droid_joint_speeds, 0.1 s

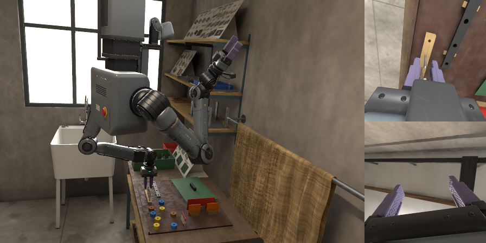R joints 42 7 -21 136 49 -5 -39, 394 -308 963, 26 -46 85, 53 80 27, 94. L joints -23 6 -22 107 25 -83 71, 263 166 84, 0 0 -100, 96 -28 0, 24. Torso joints 666. Base. Camera -490 -1187 914, 57 79 -25, 82 -57 8

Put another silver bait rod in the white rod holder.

[0.00, 0.00, 0.00, 0.00, 0.00, 0.00, 0.00, 0.00, -0.01, 0.01, 0.08, -0.08, -0.49, 0.07, 0.43, 0.75, 0.001, 0.000, 0.000, 0.00]
